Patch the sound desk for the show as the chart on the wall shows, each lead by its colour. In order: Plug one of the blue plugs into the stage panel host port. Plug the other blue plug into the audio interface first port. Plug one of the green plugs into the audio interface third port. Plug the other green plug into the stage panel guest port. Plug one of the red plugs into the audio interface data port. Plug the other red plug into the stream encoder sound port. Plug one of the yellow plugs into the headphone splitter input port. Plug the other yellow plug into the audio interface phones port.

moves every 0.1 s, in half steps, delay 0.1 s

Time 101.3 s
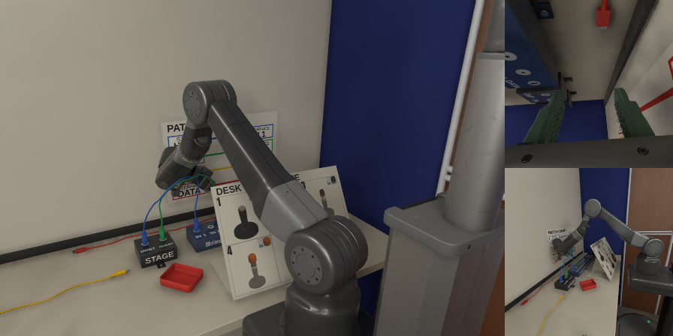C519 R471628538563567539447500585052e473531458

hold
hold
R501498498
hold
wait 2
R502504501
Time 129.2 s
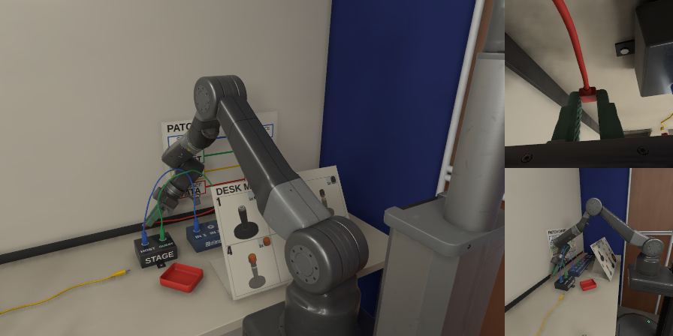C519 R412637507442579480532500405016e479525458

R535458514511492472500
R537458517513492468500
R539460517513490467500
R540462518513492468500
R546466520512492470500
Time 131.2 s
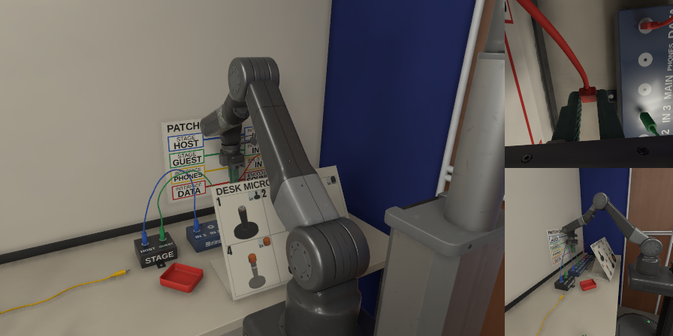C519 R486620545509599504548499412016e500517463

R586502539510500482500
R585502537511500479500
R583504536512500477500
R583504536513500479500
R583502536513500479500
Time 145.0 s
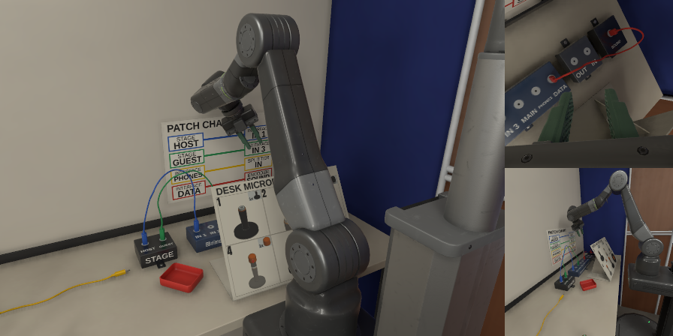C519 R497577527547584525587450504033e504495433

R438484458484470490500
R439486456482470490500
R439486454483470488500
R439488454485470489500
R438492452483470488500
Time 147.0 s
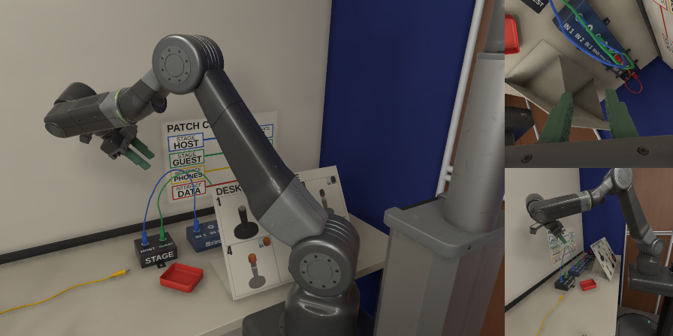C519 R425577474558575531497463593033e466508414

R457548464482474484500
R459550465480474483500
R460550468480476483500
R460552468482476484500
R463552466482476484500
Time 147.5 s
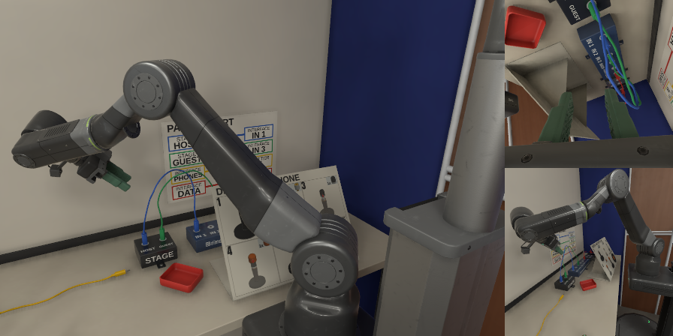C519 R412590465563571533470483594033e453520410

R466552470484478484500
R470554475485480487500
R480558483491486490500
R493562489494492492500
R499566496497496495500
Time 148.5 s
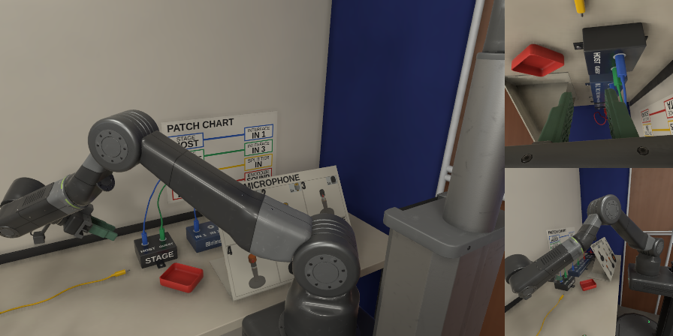C519 R404624458568563537452500588033e438543408

R505556497501500498500
R505548497501500498500
R503534497501500498500
R503522499
R502510501
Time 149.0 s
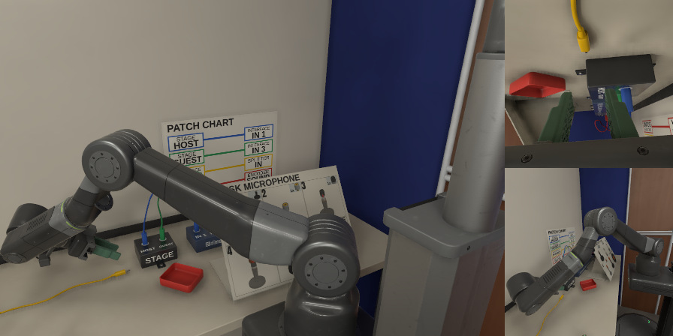C519 R405637457570561537452501588033e434551409

hold
hold
R503498499
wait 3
R504498501
hold
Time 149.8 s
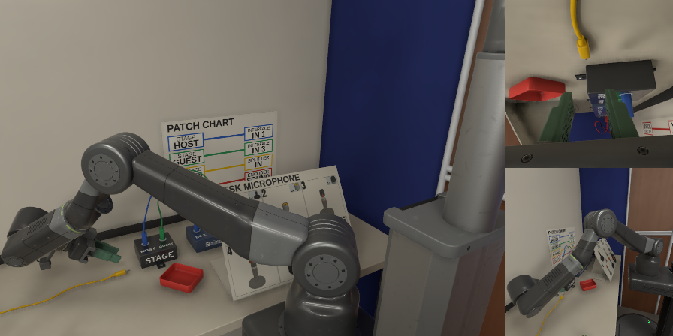C519 R405638458569562537452501588033e434551409

hold
hold
R503502499502500501503
R503508497502498501497
R503518497
R505526497500496500494
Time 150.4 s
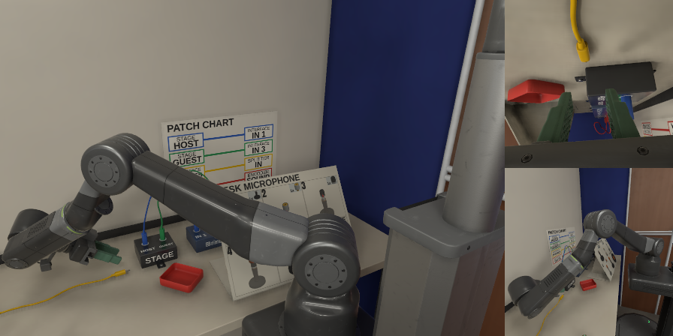C519 R405640458569561538451500587034e434552408

R505532497
R506534496500496500500
R505530497
R503526497
R501520498
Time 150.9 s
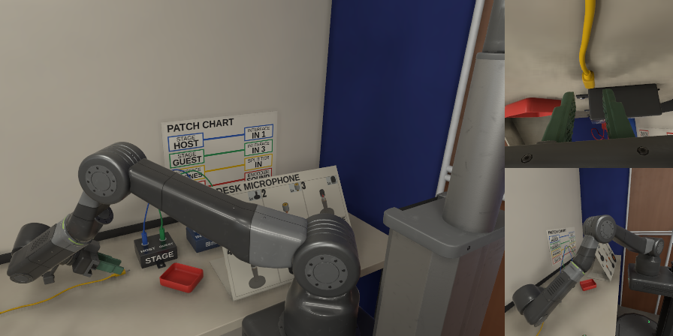C519 R405649457568561540449500586028e432557408

R501514498
R502510501
R502508501
hold
hold
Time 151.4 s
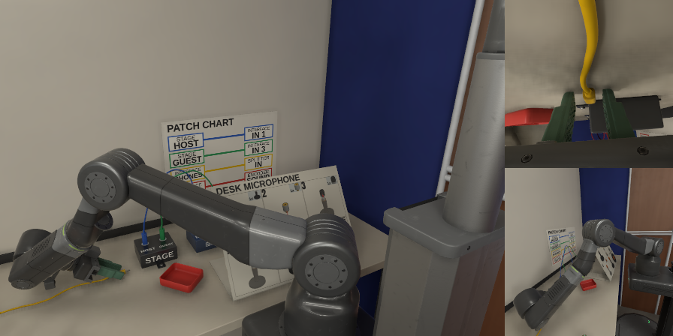C519 R405652457568561540449500586028e431559408

R500500500499500502485
hold
hold
hold
hold
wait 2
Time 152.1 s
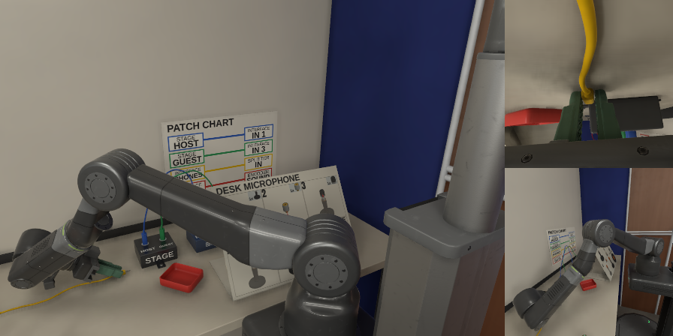C519 R405652457568562540449500586013e431559408

R504500499500500500487
hold
hold
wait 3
R500494500499500504500
R497488501498500506500
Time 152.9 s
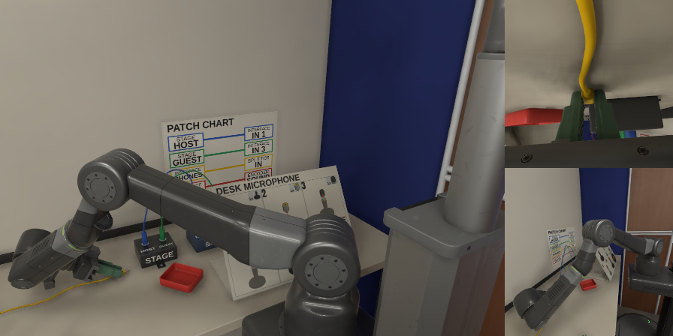C519 R405652457568562540449500586011e432559408

R493476502494500511500
R487466502491500514500
R479460506489498520500
R472462514486498523500
R466468525483498526500
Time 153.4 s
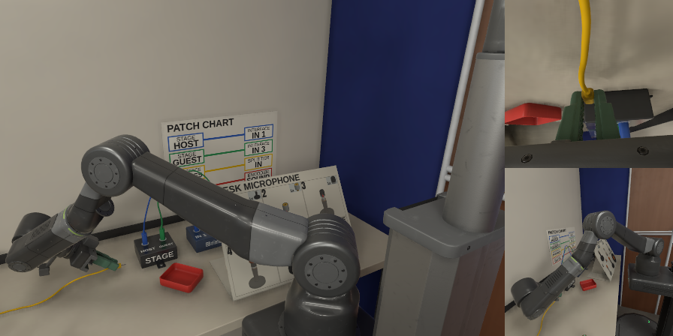C519 R401645458559573535448500586011e436549410

R463476536482496530500
R460482544481496532500
R459484547481494532500
R460486550483494530500
R468486550483496530500
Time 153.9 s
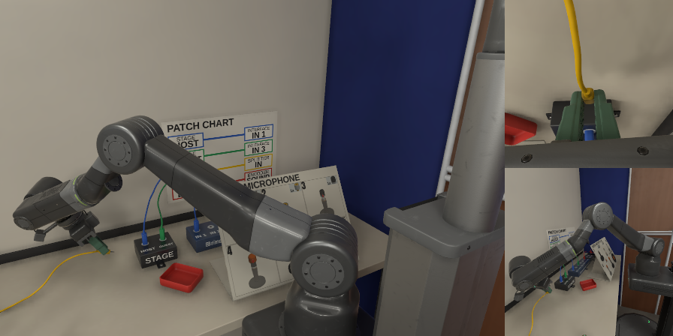C519 R389640470535591523445501583011e440543420

R485488552482500530500
R500490555482502530500
R519494557482502530500
R533496558484504528500
R541496560485506527500
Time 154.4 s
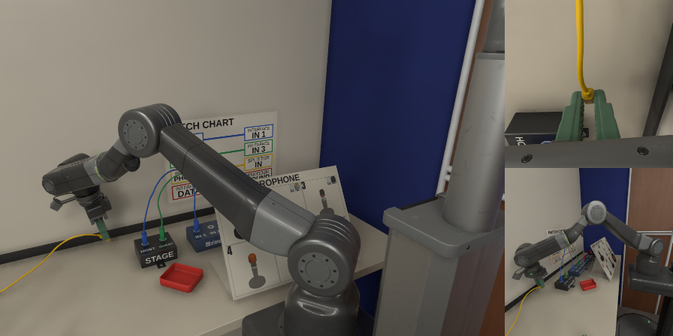C519 R388638485509599506445500584011e449537433

R543496559486506523500
R555498556488504517500
R566498550491504514500
R575498546495502509500
R580496546498502506500
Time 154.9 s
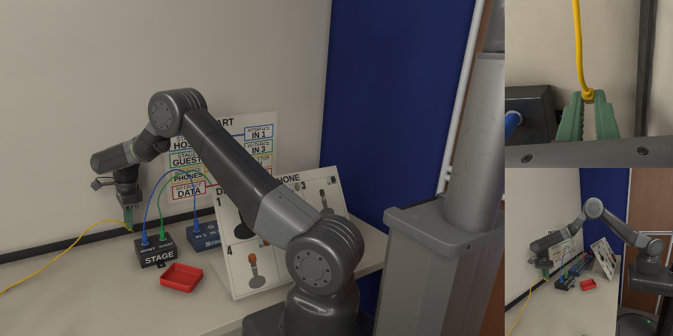C519 R402638500492600495449500586011e461531445

R583498543
R585498543499502502500
R585498541497502501500
R585496543497500503500
R585496543499500504500
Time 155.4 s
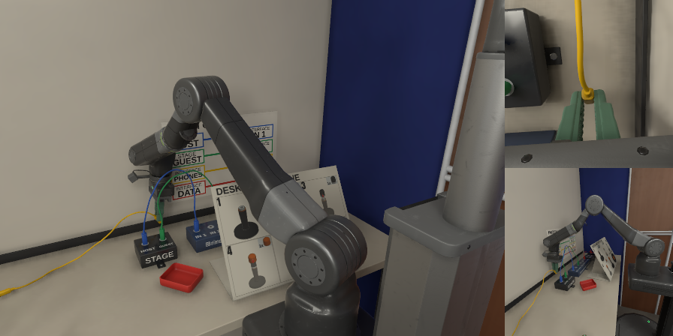C519 R425638512489599494450500587011e473526453

R587496544499502502500
R587496544499502502500
R585496543499502504500
R576498538
R563498532497500501500
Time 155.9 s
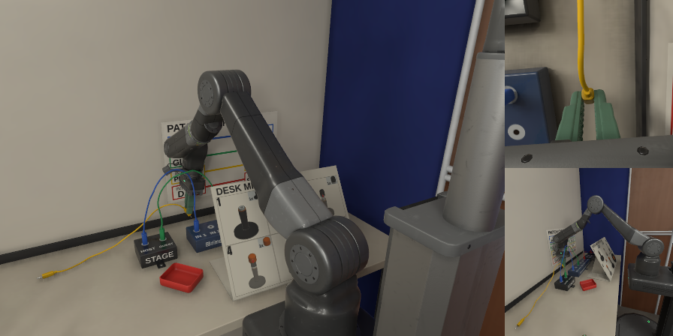C519 R447637525485599493452499587011e485524461

R545498522
R530498512
R514498503
R504498499
hold
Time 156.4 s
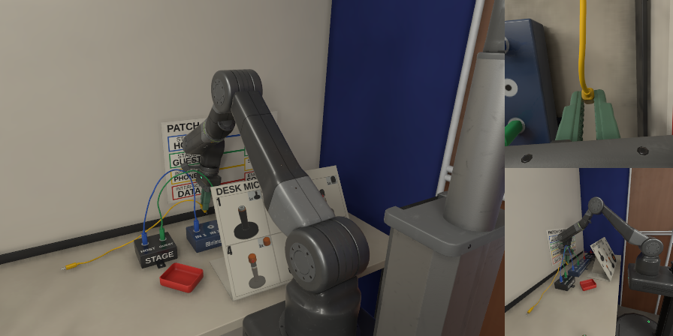C519 R456637529485599492451500587011e489524463

hold
R509498503499502502500
R520496509
R536496518499502502500
R551494525499502504500
R564494534498502506500
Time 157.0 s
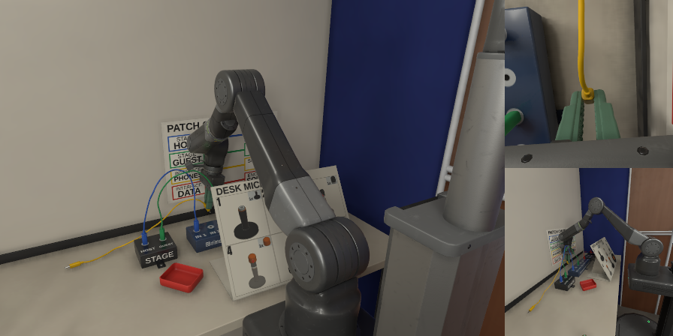C519 R462637532484598491452500588011e493524466

R573494541498502506500
R576496543499502504500
R577496541499502504500
R578494537496502505500
R577492534496502507500
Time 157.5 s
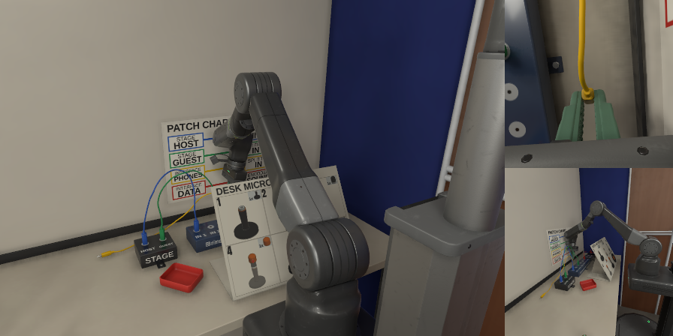C519 R481636543479597490454500589011e505527474

R575490534497500508500
R576490532497500509500
R575492527495500509500
R578492526495500509500
R576492526494500511500
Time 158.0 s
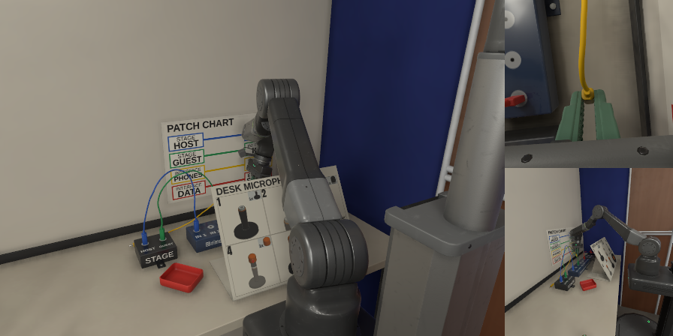C519 R502634553471595485454500589011e519533481

R574492525496500511500
R570490517494498513500
R568486506494494513500
R562486491492492516500
R557486481490490518500
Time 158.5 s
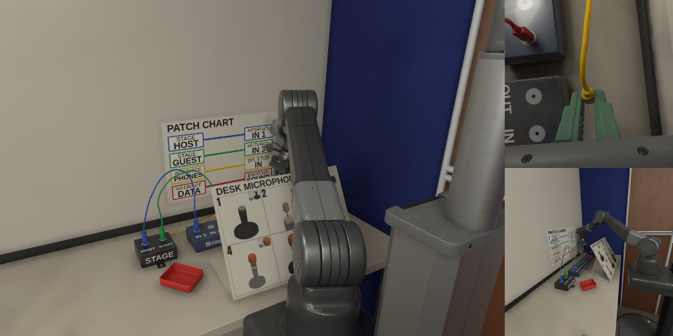C519 R522632557461590479452499588011e533540486

R553490474490486518500
R547494467490486518500
R537498466491488514500
R526504467492490510500
R517510470496492507500
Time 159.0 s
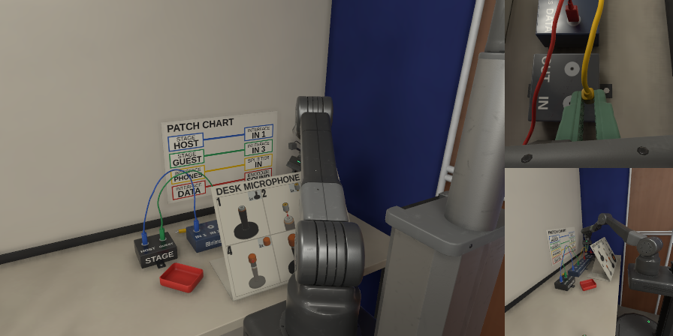C519 R535630551451581467443499582011e542544488

R512512477496496505500
R507510485499498502500
R503508492
R499502496
hold
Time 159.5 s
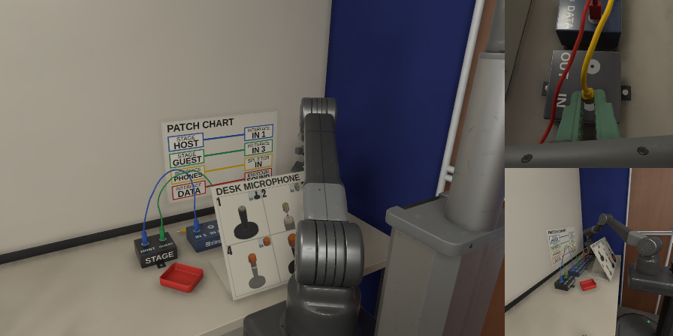C519 R537633547450578464440499580011e543544488

hold
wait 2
R497496497
hold
R497498497
hold
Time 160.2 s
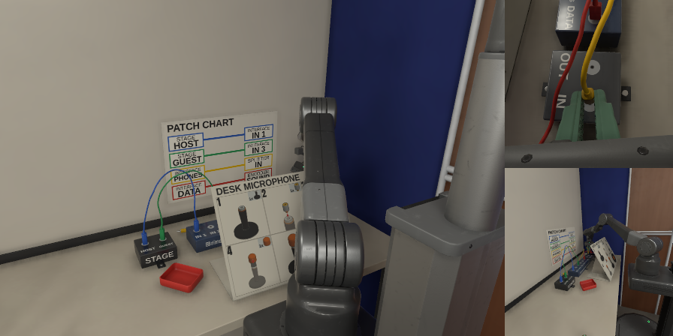C519 R537633546450579464440499580011e543544488

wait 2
R501502496
R503504497501500503500
R503506499
R501506498
R499506497
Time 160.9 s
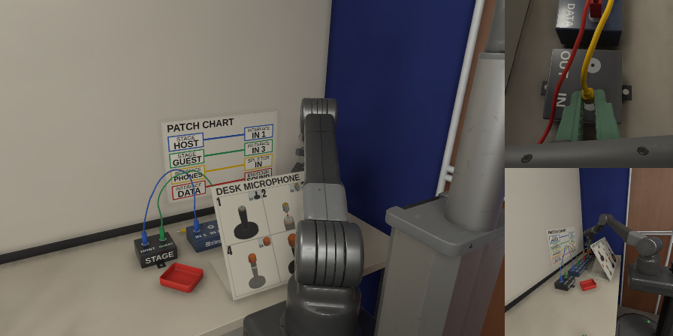C519 R537635547449578464440498580011e544545488

R499504497
R499504497
R496502499
R497502497
R499502497
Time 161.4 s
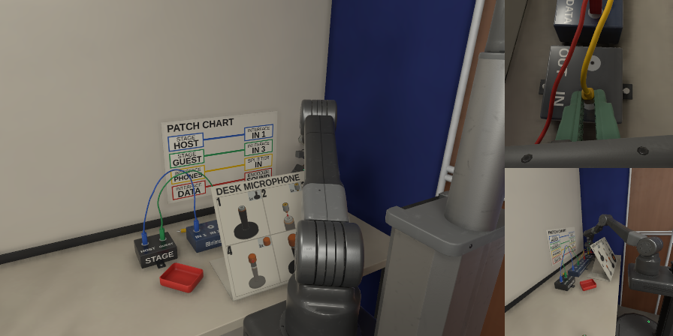C519 R537636547449578464440498580011e544545488

R499504497
R499504497
hold
hold
R499500497
hold
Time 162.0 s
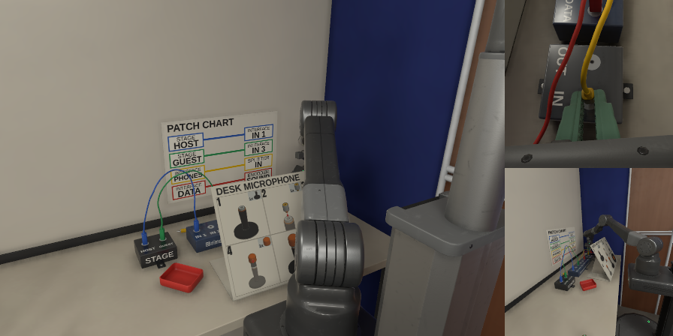C519 R537637547449578464440498580011e544546489

hold
R499504497
R499508497
R499508497
R499508497
R499508497
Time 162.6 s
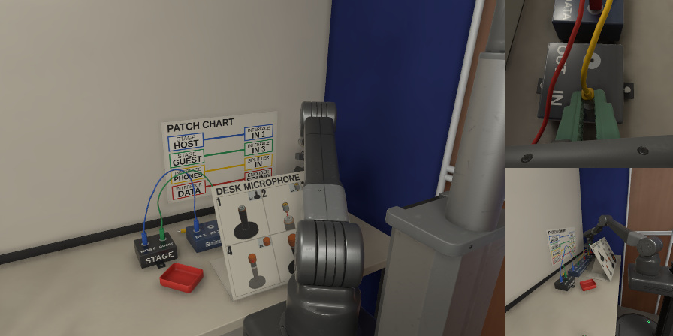C519 R537639547449578464440498580011e544547489

R497510497
R497512497
R499512497
R499512497
R499510497
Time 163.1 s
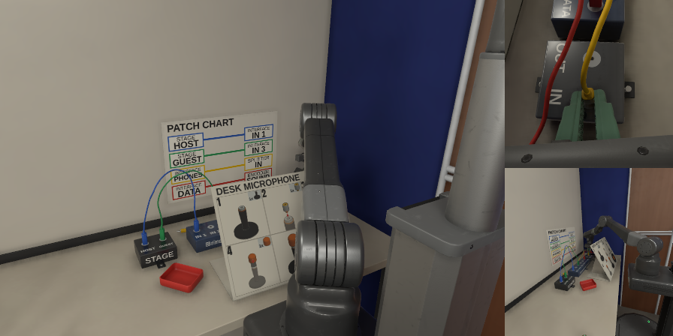C519 R537640547449578464440498580011e544548490

R499510497
R499512497
hold
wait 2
R497508497
R497504495
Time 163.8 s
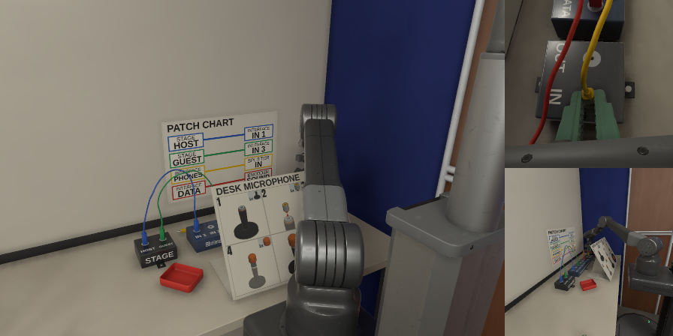C519 R537640547448577463440498580011e544549490

R497500495
R499498496
R499496497
R499494497
hold
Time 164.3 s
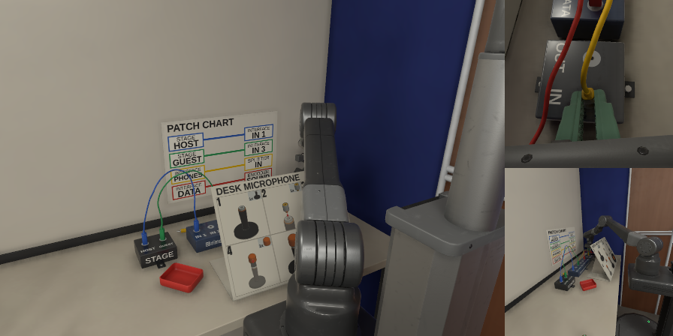C519 R537640547449578464440498580011e544547489

hold
hold
R499498496
R499500496500500500517
hold
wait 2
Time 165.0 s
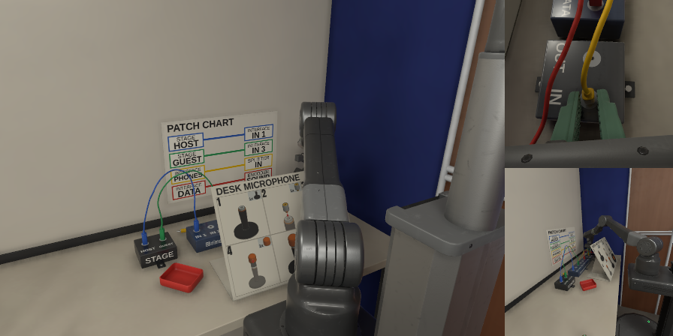C519 R537640546449578464440498580028e544547489

hold
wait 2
R501494498
R500486500
R502474501
R506464502
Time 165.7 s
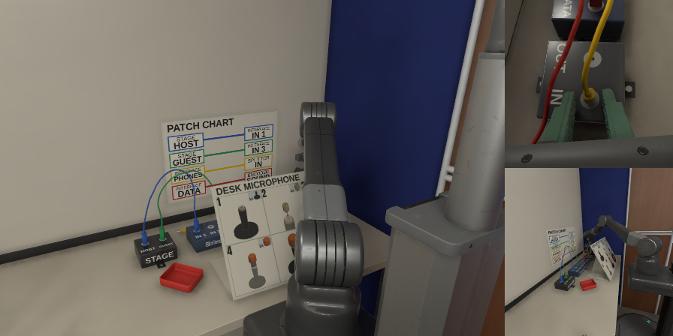C519 R537638547449578464440498580028e544546489

R508458503
R508456503
R506458502
R506462502
R504472501
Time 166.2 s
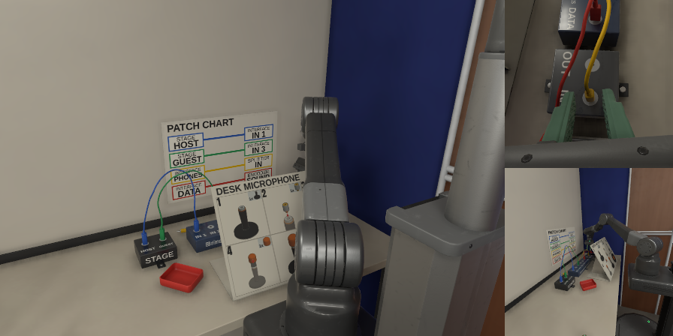C519 R539628548449578464440498580028e545542487

R503482499
R501490498
hold
hold
hold
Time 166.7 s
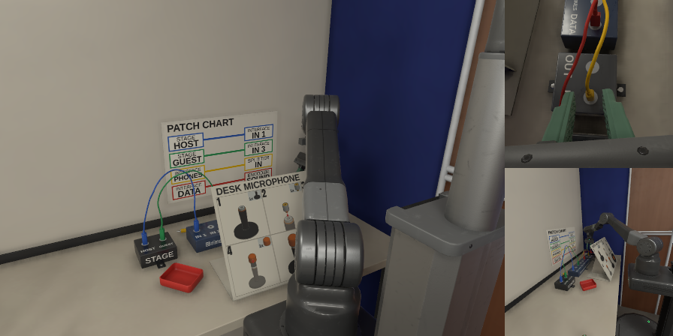C519 R540625548449578464440498580028e545542487

R497492497498504499500
R494482498497508497500
R492472497493512496500
R491464497487518494500
R486462497484524490500
R484460497482528490500
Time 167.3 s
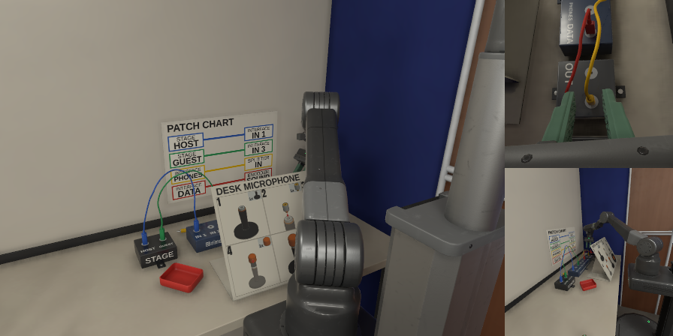C519 R538618548448578464450507586028e544538485

R480466496480528489500
R477476494480528489500
R472482495480528489500
R473484493480528489500
R473486491480528489500
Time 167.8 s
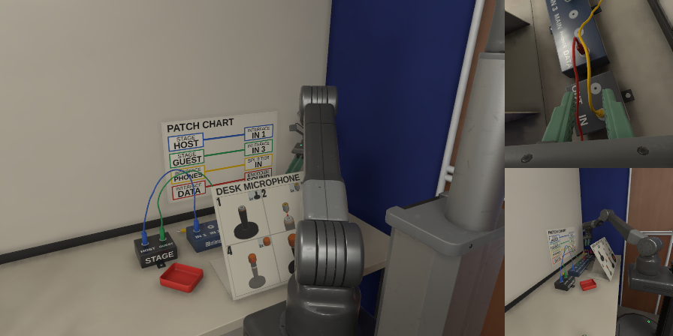C519 R532611548447577464476527593028e541534483

R474488489480528489500
R474488489480528489500
R473488491480528489500
R475488494480528489500
R475488494480528489500
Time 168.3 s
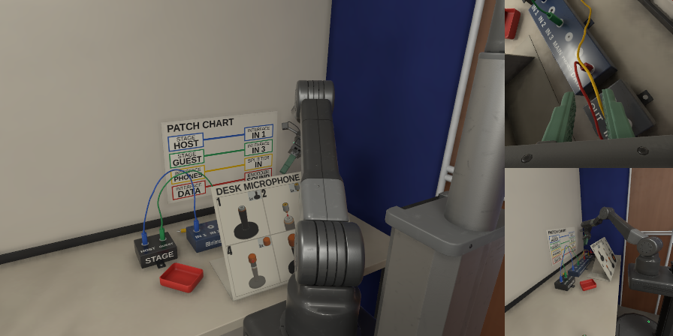C519 R525608546445576464505546589028e538531481

R473488493482528490500
R472488490482528490500
R472488490480528489500
R473488493480528489500
R473490493480528489500
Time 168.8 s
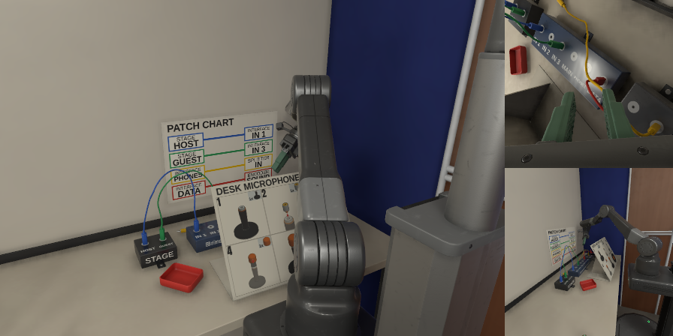C519 R517605544444575465532559574028e535527479

R470492490480526489500
R468494487479526489500
R468494489479528489500
R468496489480528489500
R466498489480526491500
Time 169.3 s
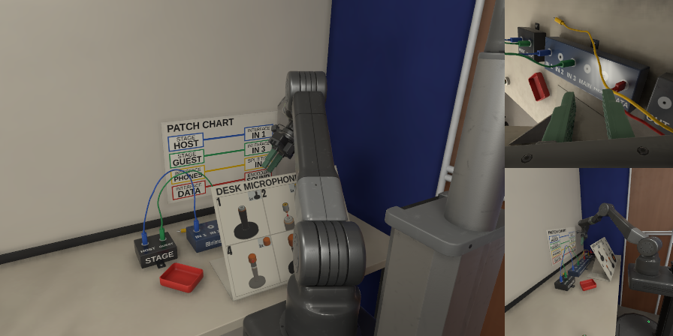C519 R509604542443574465556566550028e531525477

R465498490478526490500
R467498491479528489500
R465496490480528489500
R466494489480526489500
R465496490480526491500
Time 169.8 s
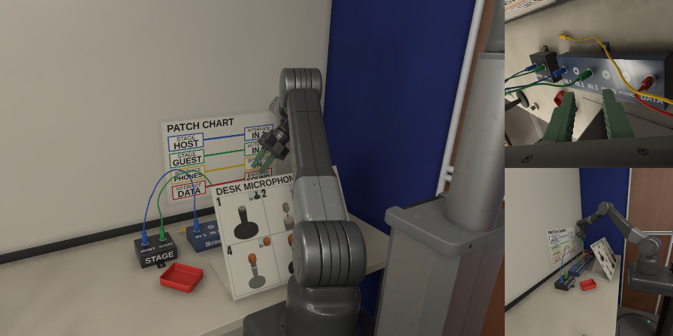C519 R500603540441573466572567520028e527523475

R467500491478528490500
R468500489479528489500
R466496489480526489500
R466496489480526489500
R467500487478526490500
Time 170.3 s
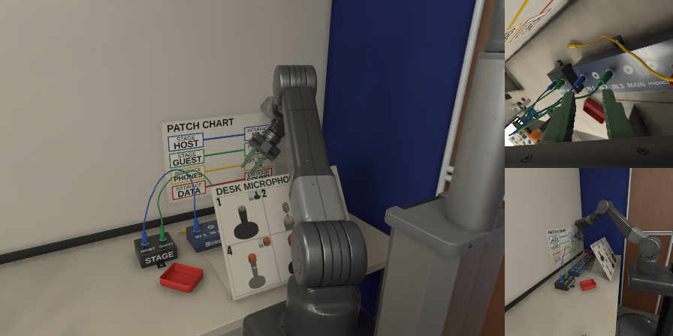C519 R490603539440573466579560488028e523521473

R465506486478526490500
R462508487479528489500
R461510485479526489500
R461512483478526490500
R461512483478526490500
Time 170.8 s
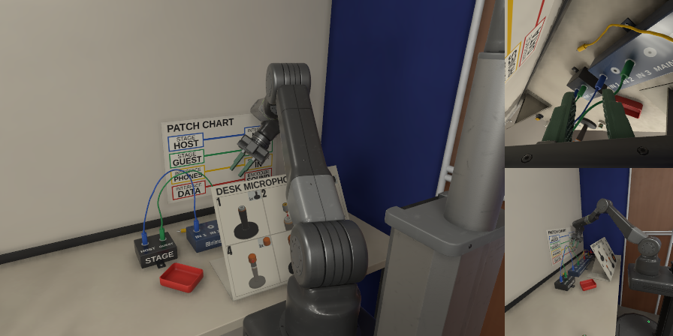C519 R480606536439572466578546457028e519520472

R461512483478526490500
R461514485478526490500
R461514485478526490500
R461514485478526490500
R460514487480526491500
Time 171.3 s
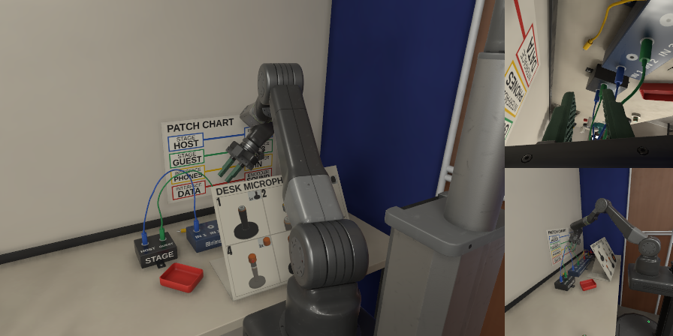C519 R470610532437570466567527430028e514521471

R460514487480524491500
R461516485480522491500
R461522483484520492500
R463528483489514494500
R464532482493510496500
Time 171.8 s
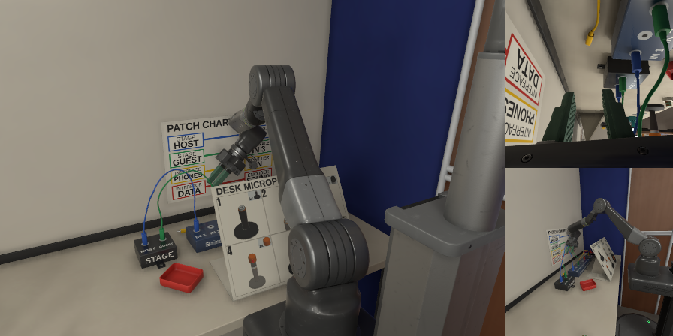C519 R459616529436569467552508415028e508522471

R465538480496506499500
R467542478496504499500
R469542479496504499500
R465540478498504499500
R465538480498504499500
